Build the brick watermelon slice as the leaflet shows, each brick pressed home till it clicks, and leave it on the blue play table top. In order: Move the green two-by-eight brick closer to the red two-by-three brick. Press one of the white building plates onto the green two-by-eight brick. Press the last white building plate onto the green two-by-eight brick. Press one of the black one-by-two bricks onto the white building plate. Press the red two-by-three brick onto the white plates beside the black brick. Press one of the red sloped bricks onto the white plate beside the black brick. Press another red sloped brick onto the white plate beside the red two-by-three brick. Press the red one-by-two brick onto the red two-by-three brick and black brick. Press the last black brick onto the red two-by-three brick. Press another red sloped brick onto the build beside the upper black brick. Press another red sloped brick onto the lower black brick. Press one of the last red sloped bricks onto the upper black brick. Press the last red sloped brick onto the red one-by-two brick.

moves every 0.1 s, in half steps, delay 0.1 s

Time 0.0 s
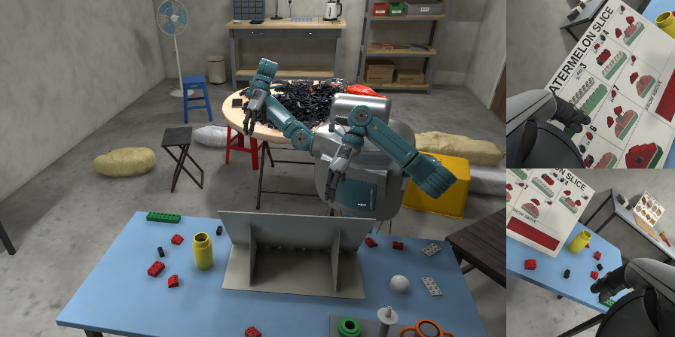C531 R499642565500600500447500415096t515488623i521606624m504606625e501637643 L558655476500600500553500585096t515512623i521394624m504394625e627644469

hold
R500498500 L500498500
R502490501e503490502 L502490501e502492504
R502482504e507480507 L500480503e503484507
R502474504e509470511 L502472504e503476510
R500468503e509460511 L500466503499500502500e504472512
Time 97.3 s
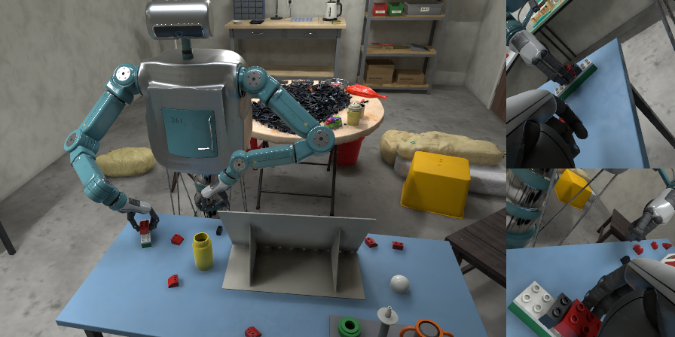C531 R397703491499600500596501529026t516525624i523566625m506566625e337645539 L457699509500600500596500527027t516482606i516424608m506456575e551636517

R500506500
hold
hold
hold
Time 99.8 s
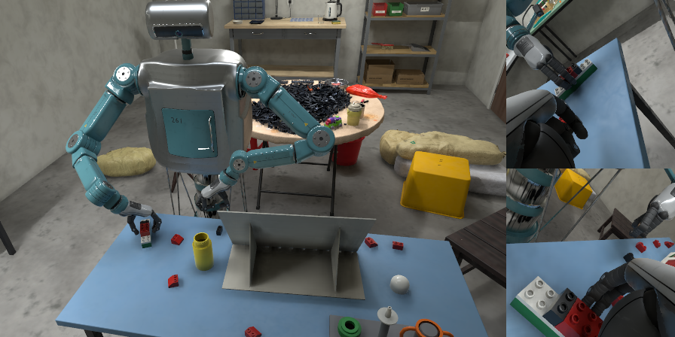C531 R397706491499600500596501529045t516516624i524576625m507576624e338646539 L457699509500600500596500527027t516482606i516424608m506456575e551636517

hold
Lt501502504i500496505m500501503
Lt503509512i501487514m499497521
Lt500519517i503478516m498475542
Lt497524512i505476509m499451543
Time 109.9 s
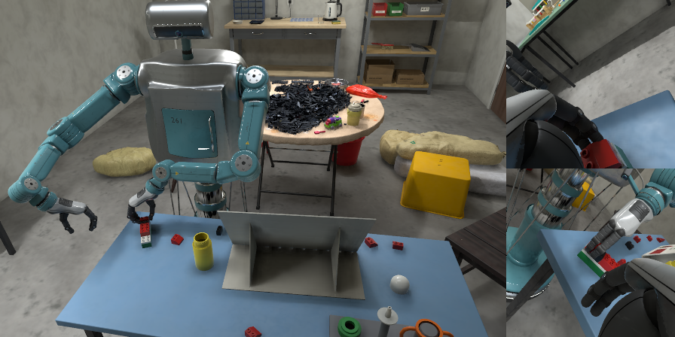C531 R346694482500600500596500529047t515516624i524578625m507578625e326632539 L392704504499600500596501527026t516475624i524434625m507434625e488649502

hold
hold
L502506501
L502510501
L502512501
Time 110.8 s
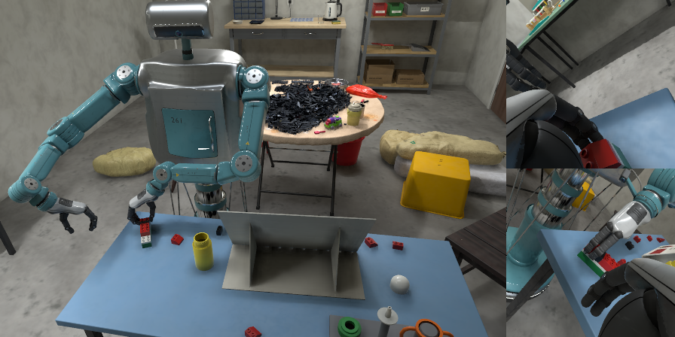C531 R346694482500600500596500529047t515516624i524578625m507578625e326632539 L392705504498600500596502527026t515475624i524434625m507434625e488650503

L500516500m499509497
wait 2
L503514500t501484496i499507498m500507498
L503510500t500494499i500502499m500503499
L503508500t500501500i500499500m500499500
L503506500t500501500i500499500m500499500
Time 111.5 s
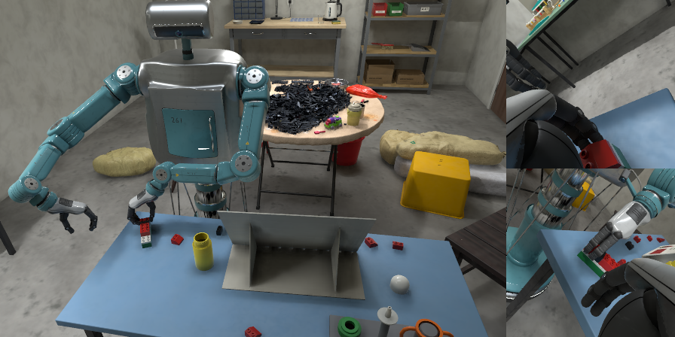C531 R346694482500600500596500529047t515516624i524578625m507578625e326632539 L392705504499600500596502527027t515476624i524434625m507434625e488650503

R500500500 Lt500502500i500498500m500498500
L500502500t500502500i500498500m500498500
Lt500505500i500493500m500493500
Lt500508500i500490500m500490500
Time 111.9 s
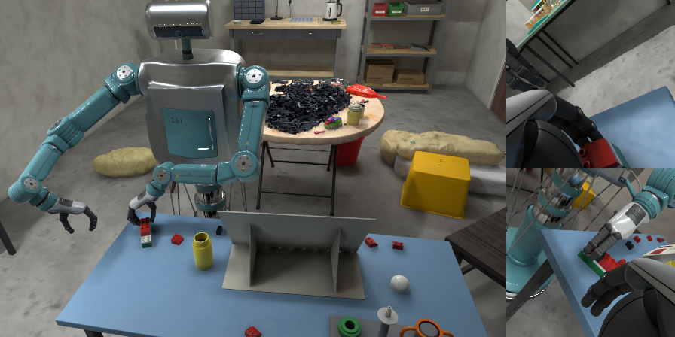C531 R347694482500600500596500529047t515516624i524578625m507578625e326632539 L392706504499600500596501527031t515478624i524432625m507432625e488650503

Lt500505500
hold
L500496500
L501484498
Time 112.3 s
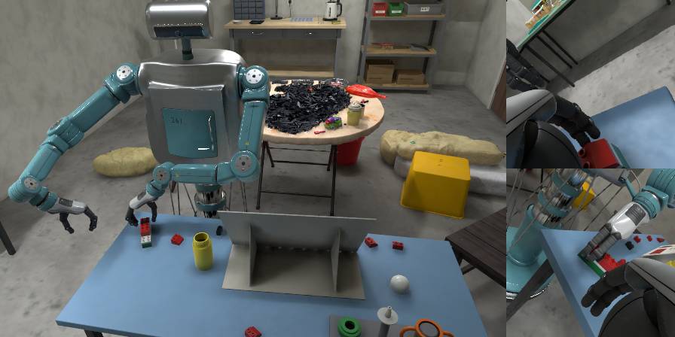C531 R346694482500600500596500529047t515516624i524578625m507578625e326632539 L392706505499600500596501527047t515484624i524422625m507422625e488650503

L504466498
L517444497501494498500
L537432497501488498500e531480478
L574448489500484500500
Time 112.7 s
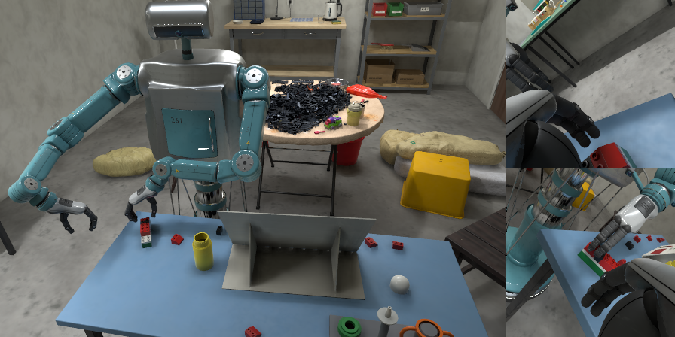C531 R346694482500600500596500529047t515516624i524578625m507578625e326632539 L394699504499600500596501529047t515484624i524422625m507422625e490648501

L608474483500480500500
L623494482501478498500
L625500483501476498500
L625500483501474498500e617484525
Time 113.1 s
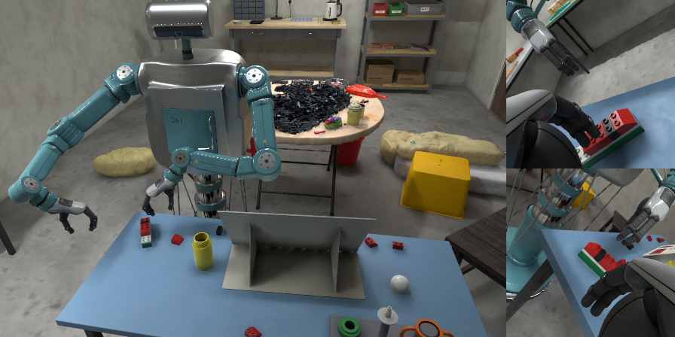C531 R347694482500600500596500529047t515516624i524578625m507578625e326632539 L414691501499600500591501542047t515484624i524422625m507422625e509647500

L626498482500472500500e618474530
L627498480500472500500e617466539
L626500482501470498500e611460547
L625500483501470498500e605450553
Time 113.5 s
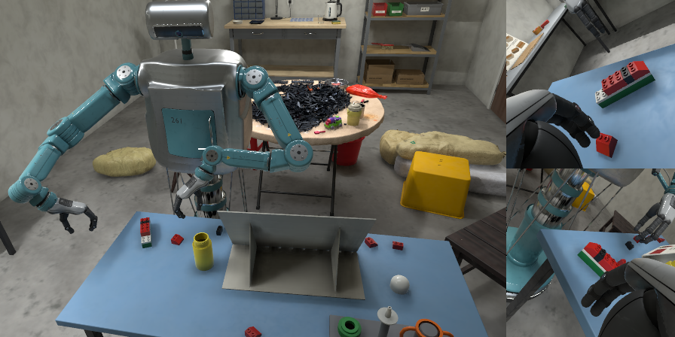C531 R347694482500600500596500529047t515516624i524578625m507578625e326632539 L441691497498600500580501559047t515484624i524422625m507422625e535642507

L625500483500470497500e599440558
L625500483500468497500e590430559
L623500482501466498500
L624500480500466500500
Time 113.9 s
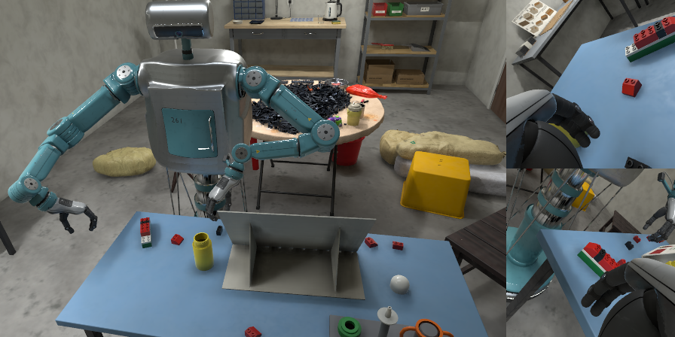C531 R346694482500600500596500529047t515516624i524578625m507578625e326632539 L468690493499600499565501576047t515484624i524422625m507422625e557629519

L627500480500468500500
L628502483501468498500
L628502483501466498500
L626502482500466500500
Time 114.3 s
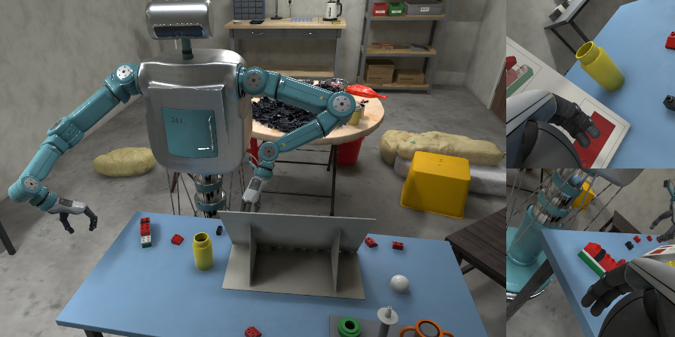C531 R347694482500600500596500529047t515516624i524578625m507578625e326632539 L496690489500600500544500590047t515484624i524422625m507422625e569610531

L625504483500468500500
L624504485500468500500
L623504482501468498500
L622502481500468497500
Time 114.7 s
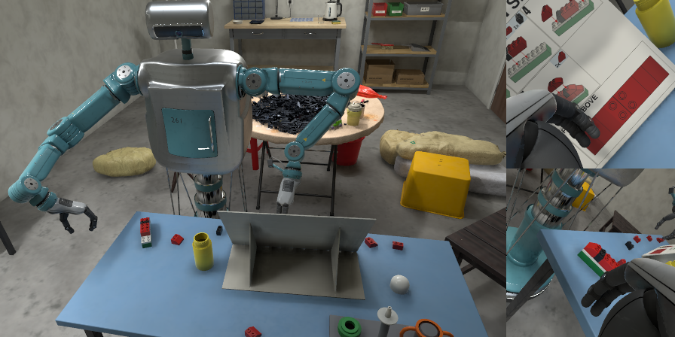C531 R346694482500600500596500529047t515516624i524578625m507578625e326632539 L523691486499600500521500598047t515484624i524422625m507422625e573593539

L623502482498470499500
L626502484500472500500
L626500484500472500500
L626502484500472500500
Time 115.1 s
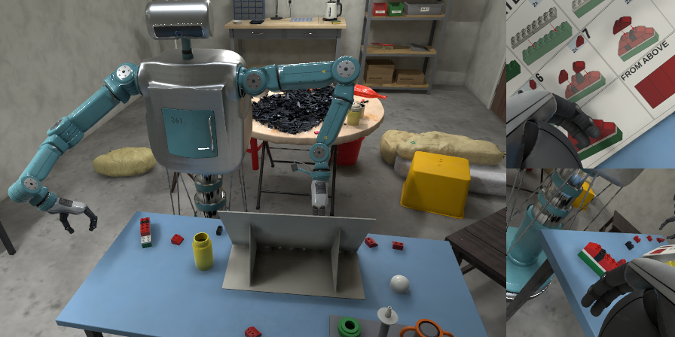C531 R346694482500600500596500529047t515516624i524578625m507578625e326632539 L550691482499600500498500600047t515484624i524422625m507422625e573586543

L626504484501474498500
L625506483501478498500
L619508481498480499500
L596518485498482499500
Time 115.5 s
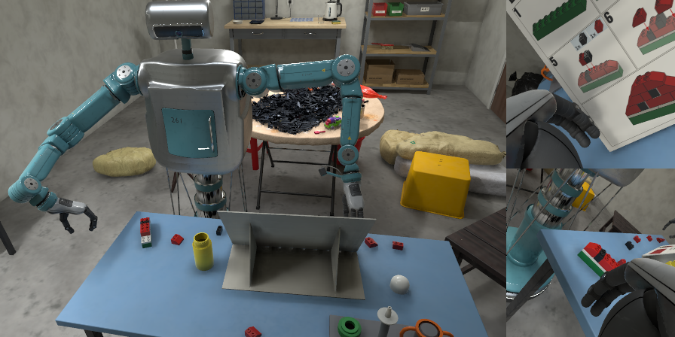C531 R346694482500600500596500529047t515516624i524578625m507578625e326632539 L577692478499600501479499598047t515484624i524422625m507422625e573586544

L567528489500486497500
L533530494501492498500
L511524498
L500514500
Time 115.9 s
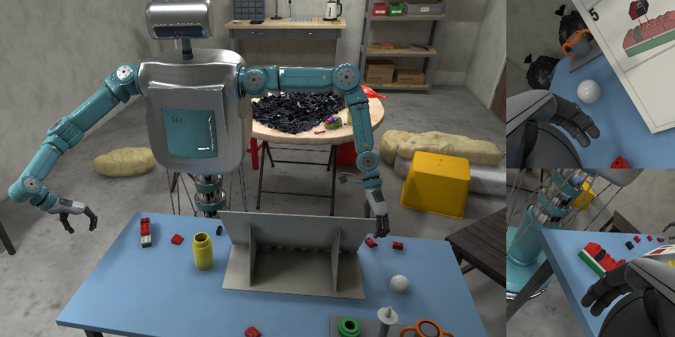C531 R347694482500600500596500529047t515516624i524578625m507578625e326632539 L592697476499600500470500595047t515484624i524422625m507422625e573593541

L498504499498500499500
hold
hold
L500512503500498500500
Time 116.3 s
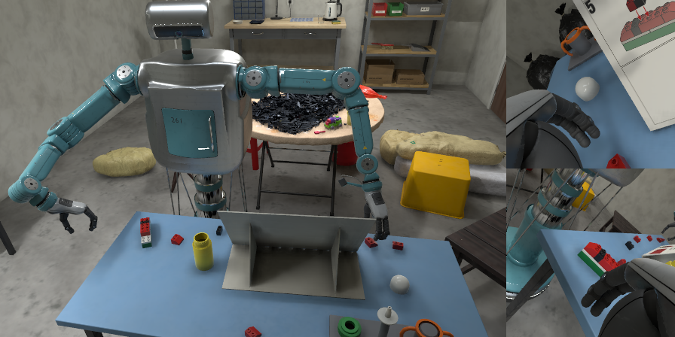C531 R346694482500600500596500529047t515516624i524578625m507578625e326632539 L592699476500600500469500595047t515484624i524422625m507422625e573594541

L502524501
L503534500500496500500
L502542501
L502540501498498499500
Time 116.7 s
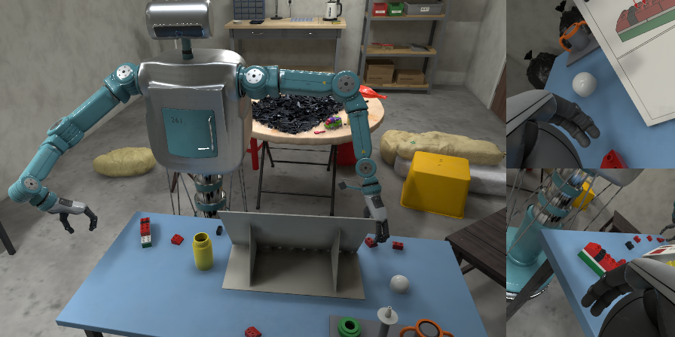C531 R346694482500600500596500529047t515516624i524578625m507578625e326632539 L593703476500600500468500595047t515484624i524422625m507422625e573598540

L502532501
L500522503
L499512502
L500504500
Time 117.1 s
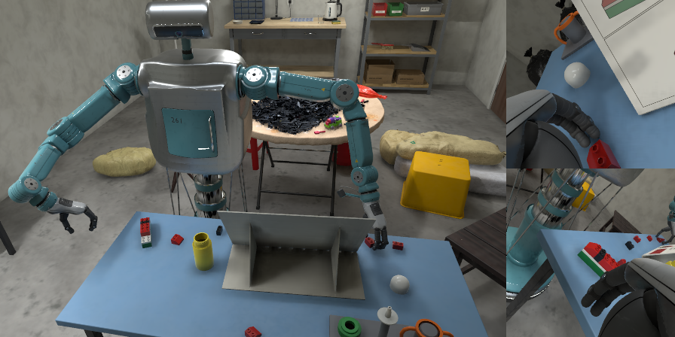C531 R347694482500600500596500529047t515516624i524578625m507578625e326632539 L593710476500600499467501594047t515484624i524422625m507422625e572603536

hold
hold
Lt500496500i500503500m500502500
Lt500491500i500508500m500508500
Lt500487500i500511500m500511500
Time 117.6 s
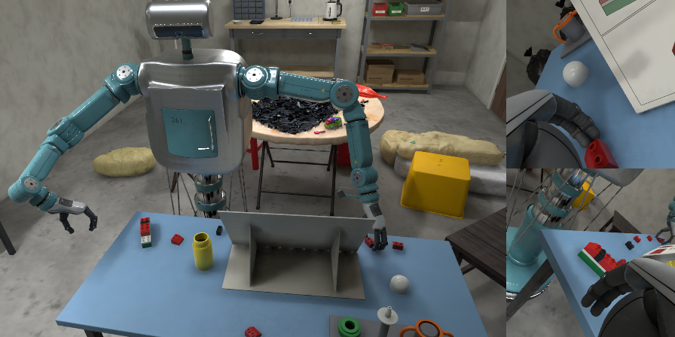C531 R346694482500600500596500529047t515516624i524578625m507578625e326632539 L593711476500600499467501594044t515483624i524423625m507423625e572603536

Lt500489500i500511500m500511500
Li500508500m500508500
Lt501495498i499501499m499501499
Lt502486496i498504499m499504498
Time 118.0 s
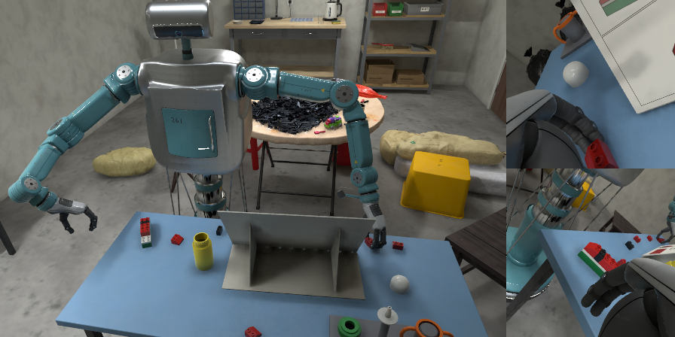C531 R346694482500600500596500529047t515516624i524578625m507578625e326632539 L593711476500600499467501594028t515475625i524432626m507432626e572603536

Lt502480494i498507498m499506497
Lt502482495i499508498m500508497
Lt502481495i499512497m500510497
Lt501481495
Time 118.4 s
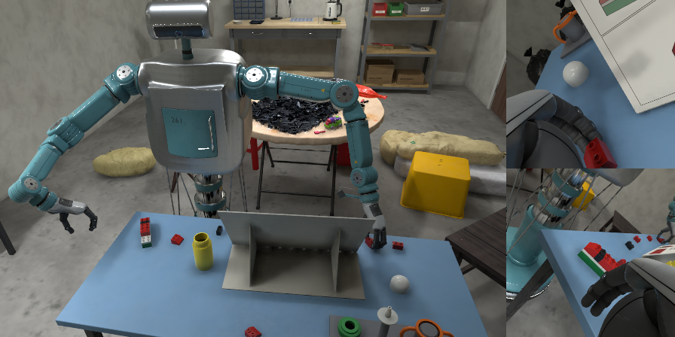C531 R346694482500600500596500529047t515516624i524578625m507578625e326632539 L593711476500600499467501594026t515473624i523431625m506431625e572603536

hold
hold
L497484500
L494468501500502500500
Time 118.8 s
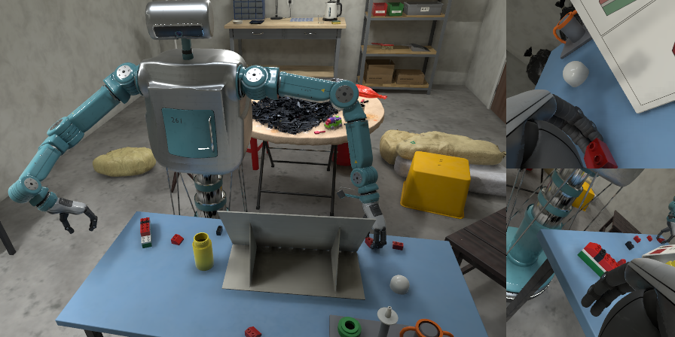C531 R347694482500600500596500529047t515516624i524578625m507578625e326632539 L593711476500600499467501594026t515473624i524432625m507432625e572603536

L484454501500504500500
L473446500500508500500
L468442500501512498500
L454440499500514500500
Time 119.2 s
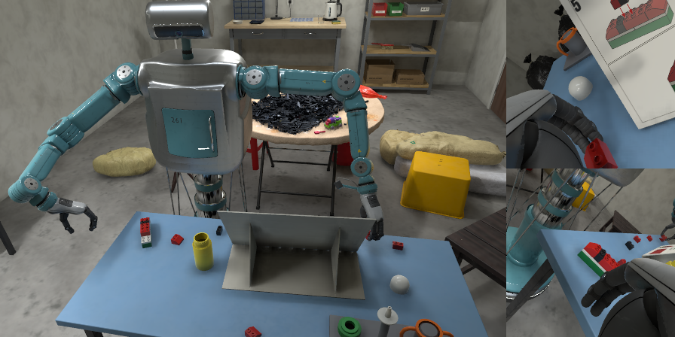C531 R347694482500600500596500529047t515516624i524578625m507578625e326632539 L589700476500600499471501596026t515473624i524432625m507432625e573596541

L425434498502520501500
L398436501502524501500
L383452505500526500500
L378468506499528502500
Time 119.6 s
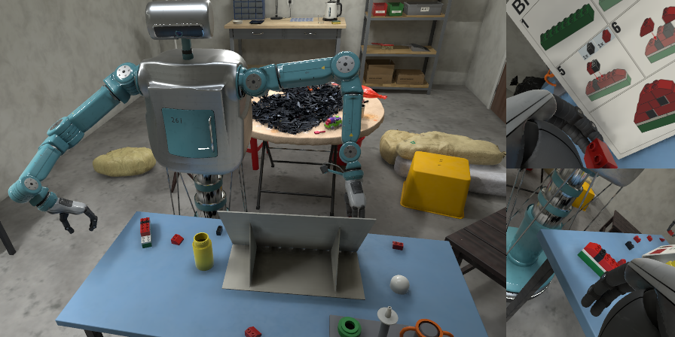C531 R346694482500600500596500529047t515516624i524578625m507578625e326632539 L571687477501600500485500599026t515473624i524432625m507432625e572583544

L377478508500530503500
L377484508502532501500
L374490504502534501500
L371494502500534503500
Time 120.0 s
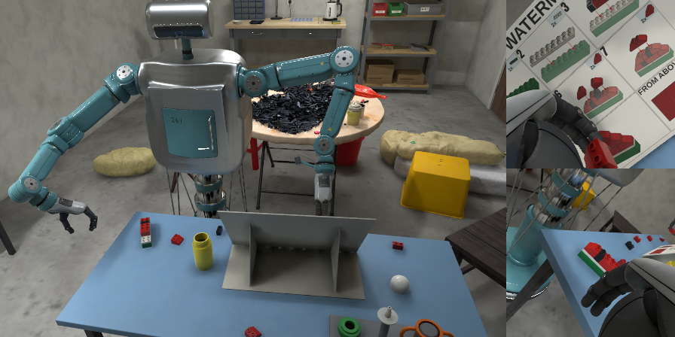C531 R346694482500600500596500529047t515516624i524578625m507578625e326632539 L544682478501600500508500600026t515473624i524432625m507432625e571578542

L372496500499534502500
L372498500499534502500
L372500500500534503500
L374502501500536500500
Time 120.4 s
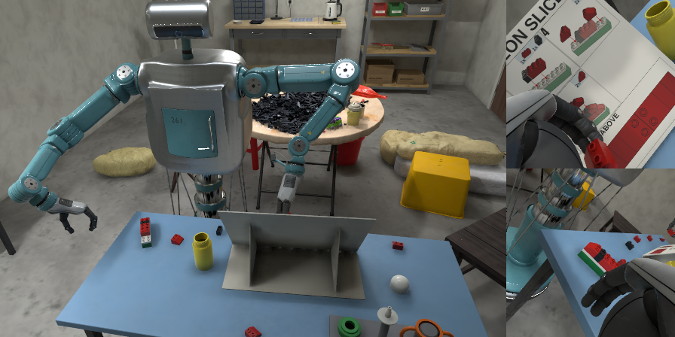C531 R346694482500600500596500529047t515516624i524578625m507578625e326632539 L516682479500600499533501594026t515473624i524432625m507432625e572587537

L376502502500536500500
L377502504499536502500e469632475
L373502503499538502500e452624461
L371504502499538502500
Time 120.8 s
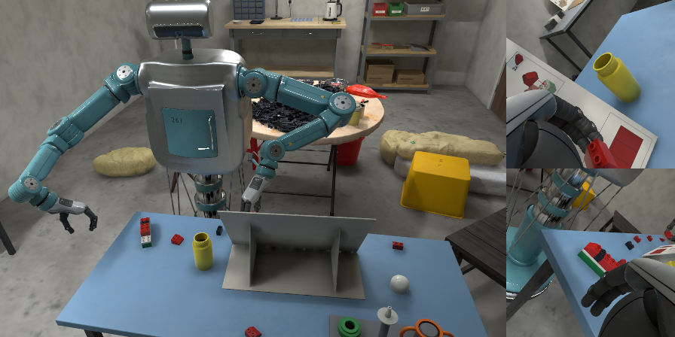C531 R347694482500600500596500529047t515516624i524578625m507578625e326632539 L489682479499600500557501582026t514473624i524432625m507432625e569614532

L371508502500536500500
L371508502500534500500
L368506502499532502500
L370506503500532503500
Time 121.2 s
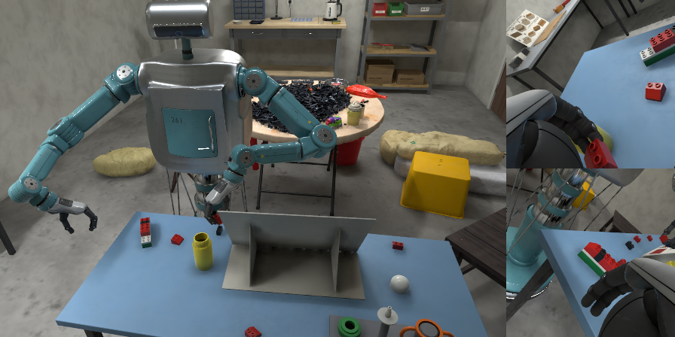C531 R347694482500600500596500529047t515516624i524578625m507578625e326632539 L461684480499600500576500565026t514473624i524432625m507432625e552638521

L373510506502532501500
L372514507500530500500
L371516506499528502500
L372516504499526502500
